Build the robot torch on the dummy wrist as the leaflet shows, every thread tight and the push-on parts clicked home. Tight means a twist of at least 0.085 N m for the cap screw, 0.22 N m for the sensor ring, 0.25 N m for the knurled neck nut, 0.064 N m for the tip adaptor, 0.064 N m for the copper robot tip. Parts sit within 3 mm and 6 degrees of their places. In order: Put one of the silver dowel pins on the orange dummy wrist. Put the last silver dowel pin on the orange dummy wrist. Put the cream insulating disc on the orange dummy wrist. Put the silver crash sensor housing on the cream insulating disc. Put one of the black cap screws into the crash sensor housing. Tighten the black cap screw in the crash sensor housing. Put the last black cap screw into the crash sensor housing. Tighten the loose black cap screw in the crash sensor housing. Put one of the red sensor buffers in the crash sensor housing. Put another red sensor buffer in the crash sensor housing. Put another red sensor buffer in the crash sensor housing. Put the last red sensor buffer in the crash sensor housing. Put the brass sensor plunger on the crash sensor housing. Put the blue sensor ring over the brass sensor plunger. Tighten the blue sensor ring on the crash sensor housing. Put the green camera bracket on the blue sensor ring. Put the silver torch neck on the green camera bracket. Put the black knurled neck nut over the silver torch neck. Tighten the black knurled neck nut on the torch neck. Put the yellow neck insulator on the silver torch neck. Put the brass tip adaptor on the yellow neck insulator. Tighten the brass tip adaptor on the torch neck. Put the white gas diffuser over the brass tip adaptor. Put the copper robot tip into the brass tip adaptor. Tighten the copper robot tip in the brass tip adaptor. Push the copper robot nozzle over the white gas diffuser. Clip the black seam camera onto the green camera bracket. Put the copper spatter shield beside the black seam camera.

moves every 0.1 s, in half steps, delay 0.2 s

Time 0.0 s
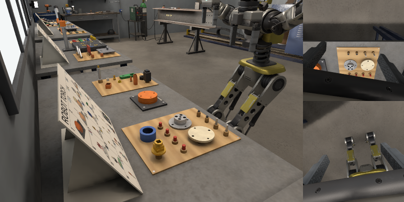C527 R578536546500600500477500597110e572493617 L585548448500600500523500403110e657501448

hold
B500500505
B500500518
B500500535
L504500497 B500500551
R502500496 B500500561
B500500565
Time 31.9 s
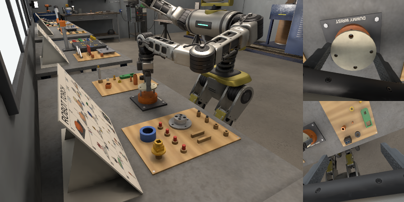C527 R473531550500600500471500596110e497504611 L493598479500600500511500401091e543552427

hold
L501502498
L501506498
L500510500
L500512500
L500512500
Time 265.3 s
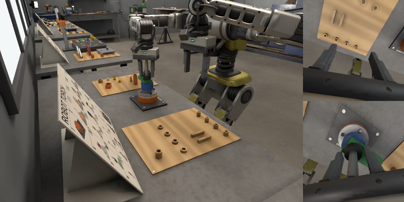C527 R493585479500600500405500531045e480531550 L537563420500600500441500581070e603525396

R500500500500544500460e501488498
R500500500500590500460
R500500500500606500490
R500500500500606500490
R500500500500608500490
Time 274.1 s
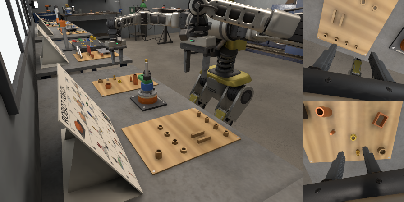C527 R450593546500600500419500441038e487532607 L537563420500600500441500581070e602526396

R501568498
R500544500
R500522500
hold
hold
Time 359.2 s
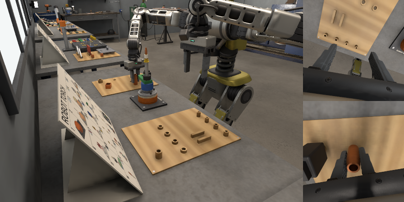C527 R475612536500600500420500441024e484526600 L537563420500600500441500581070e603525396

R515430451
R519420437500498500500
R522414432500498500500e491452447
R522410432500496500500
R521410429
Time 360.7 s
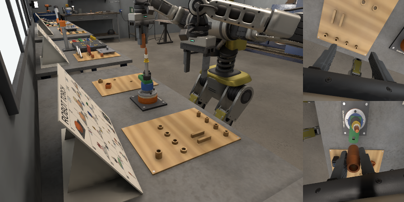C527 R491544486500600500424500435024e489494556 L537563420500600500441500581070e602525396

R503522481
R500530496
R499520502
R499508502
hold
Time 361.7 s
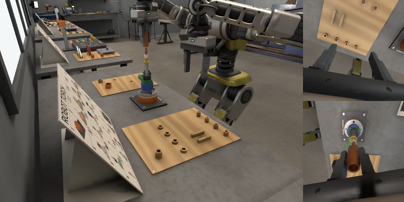C527 R493546479500600500425500434024e490495551 L537563420500600500441500581070e603525396

R500544500
R500546500
R500540500
R500532500
R502522501
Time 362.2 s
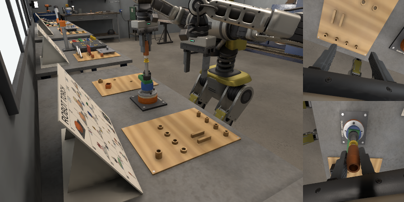C527 R493557479500600500425500434024e488499551 L537563420500600500441500581070e603525396

R500516500
hold
R500504500
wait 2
R500512500
R500520500
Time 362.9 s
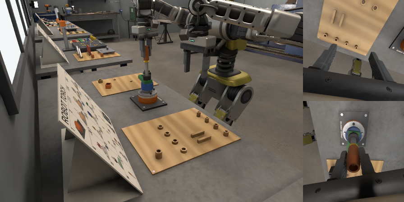C527 R493561479500600500425500434024e487501550 L537563420500600500441500581070e603525396

R499524502
R499526502
R500520500
hold
hold
R500512500
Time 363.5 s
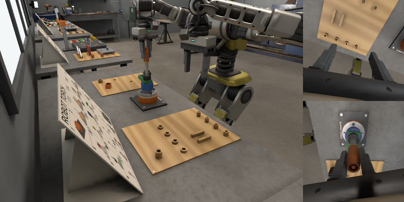C527 R493562479500600500425500434024e486502550 L537563420500600500441500581070e603525396

R500506500
R500500500
R500496500
R500494500
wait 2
R500496500499500502516
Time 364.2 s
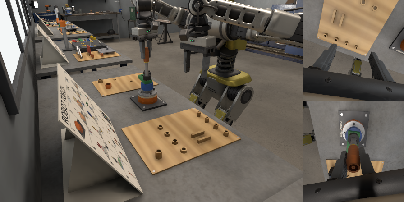C527 R493562479500600500425500434024e487501550 L537563420500600500441500581070e603525396

R500498500
hold
hold
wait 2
R502480501
R500454500
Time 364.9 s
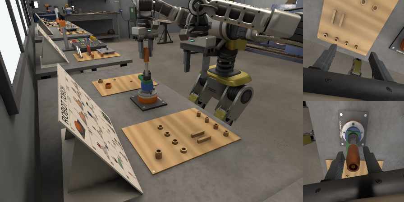C527 R493562479499600500425500434040e487501551 L537563420500600500441500581070e603525396

R500424500
R500410509500500500514
R500442550500504500500
R500488596500512500500
R498516620501514498500
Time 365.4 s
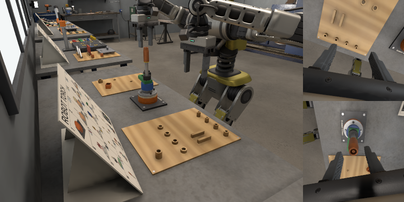C527 R493545481499600500425499434054e489494556 L537563420500600500441500581070e603525396

R498524624501514498500
R500528624500514500500
R499528625500514500500
R499528625503514499500
R500534624503516499500e533542619
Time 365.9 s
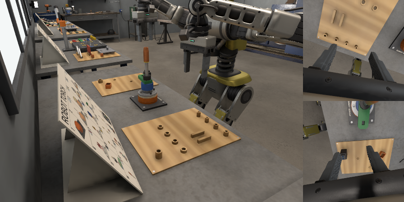C527 R493550513499600499417499444054e488499589 L537563420500600500441500581070e603525396

R501554610501514498500e538552610
R500576591501510498500
R500602555503506499500
R501618523
R502614505
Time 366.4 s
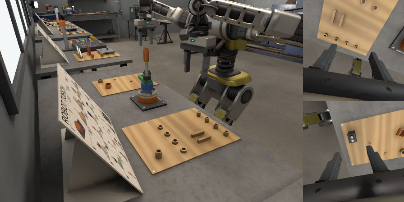C527 R492565542500600499411500455054e495514615 L537563420500600500441500581070e603525396

R502600501
R500576500
R500550500e493510492
R500524500
hold
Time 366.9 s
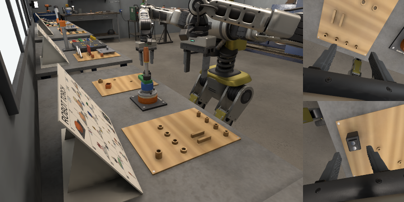C527 R492591543500600500411501455054e492522613 L537563420500600500441500581070e602525396

hold
hold
R500520500
R499542502
R497550501
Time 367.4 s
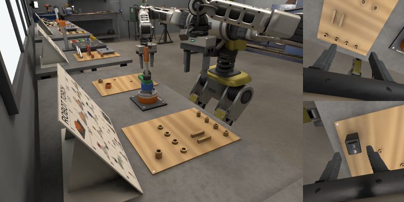C527 R492595543500600500411500455054e492522613 L537563420500600500441500581070e602526396

R499542502
R500524500
R500508500
hold
hold
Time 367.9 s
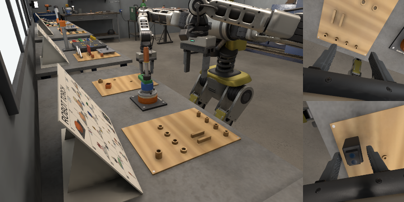C527 R492604543500600500411500455054e491526612 L537563420500600500441500581070e602526396

R500500500500500500460
R500500500500500500460
R500500500500500500460
R500500500500500500490
R500500500500500500490
R500500500500500500490
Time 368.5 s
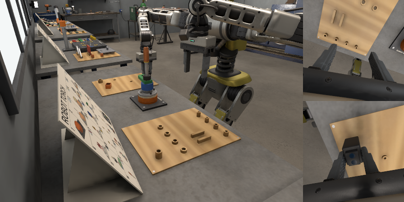C527 R492604543500600500411500455033e491526612 L537563420500600500441500581070e602526396

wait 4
R500478500
R498454495
R498436471500502500500e491468479
R494428444500504500500e475456450
R491428417500504500500e466448422
R489434400500504500500
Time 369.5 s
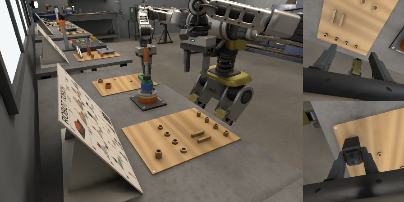C527 R491591537500600500410500456033e489519607 L537563420500600500441500581070e602525396

R487436395500504500500
R487436395498504499500
R489436396497504501500
R491440397499504502500
R490466410500504500500
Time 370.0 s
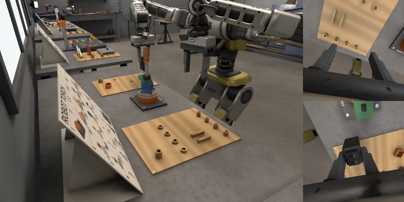C527 R488573509500600500408500460033e482508580 L537563420500600500441500581070e602525396

R492498432498504499500
R495526463
R497536489
R500524500
hold
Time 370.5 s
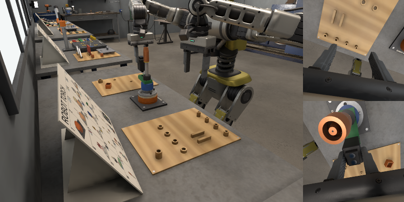C527 R487573494501600500407500462033e481508565 L537563420500600500441500581070e602525396

hold
R499500502
hold
hold
R500502500
R502506501502502501500
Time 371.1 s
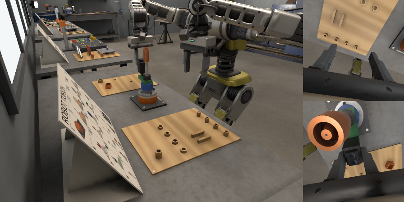C527 R487574494500600500407500462033e481508565 L537563420500600500441500581070e603525396

R502508501502504501500
R502510501
R500512500
R500512500
R500510500
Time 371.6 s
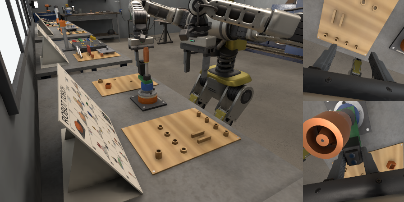C527 R487576494500600501407500464033e481509565 L537563420500600500441500581070e603525396

R500508500
hold
hold
R500508500
R500512500
R500516500
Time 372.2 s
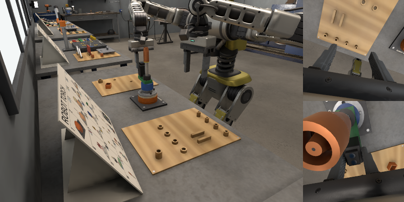C527 R487578494500600500407500464033e481510564 L537563420500600500441500581070e603525396

R500520500500500500500
R500520500
hold
hold
R500514500
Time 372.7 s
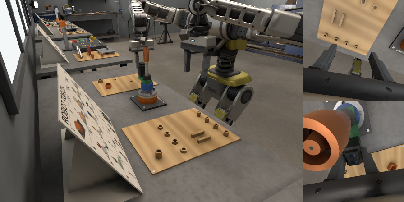C527 R487578494500600499407500464033e481510565 L537563420500600500441500581070e602525396

R500506500
R500500500
R500494500
hold
hold
hold
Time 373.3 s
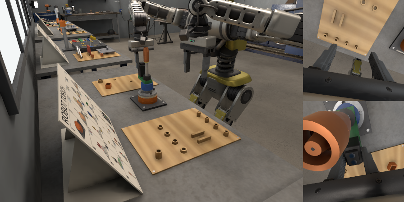C527 R487578494500600501407500464033e481510565 L537563420500600500441500581070e603525396

R496498498500494500500
R494500499500490500500
R492500498500488500500
R492500498500488500500
R496500498500492500500
R498500499499496502513
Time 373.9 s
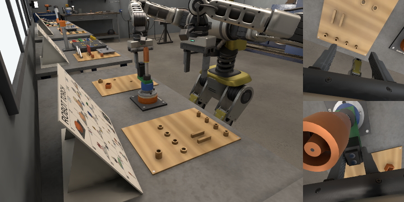C527 R486578494500600500410500457033e481511564 L537563420500600500441500581070e602525396

R500500500
hold
hold
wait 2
R500480500
R500456500e508474502
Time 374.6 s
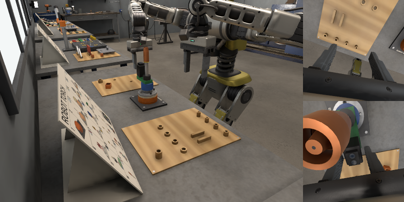C527 R486578493500600500411500454046e481511564 L537563420500600500441500581070e603525396

R500430500
R495418504500494500503
R476446514500466500500
R458486527501434498500
R443514537501414498500
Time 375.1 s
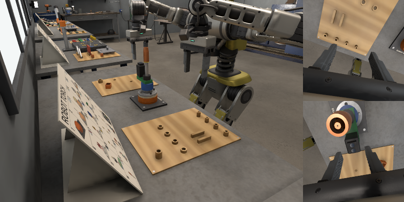C527 R485563494499600500414499450049e483504567 L537563420500600500441500581070e603525396

R439524540500406500500
R438528541500402500500
R439528540500402500500
R439528540499402502500
R438528541499402502500e499520527
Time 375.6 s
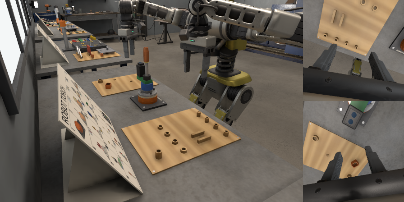C527 R469567504501600500480500402049e480514576 L537563420500600500441500581070e603525396

R438528541502402501500
R439528540500402500500
R439528540500402500500
R438528541499404502500
R443532537499402502500
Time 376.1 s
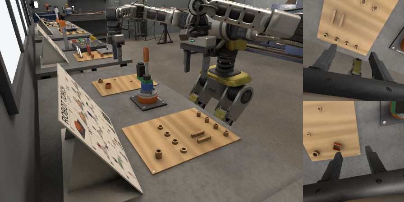C527 R452575515501600500566499425049e479520582 L537563420500600500441500581070e603525396

R450540532500406500500
R458558527500430500500
R468578521500456500500
R482590513499478502500
R493590505
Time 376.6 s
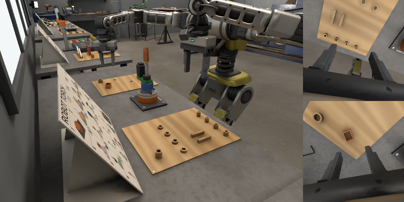C527 R438587524501600500600499492049e479529583 L537563420500600500441500581070e603525396

R497570501e498524492
R501546498
R501522498
hold
R500500500
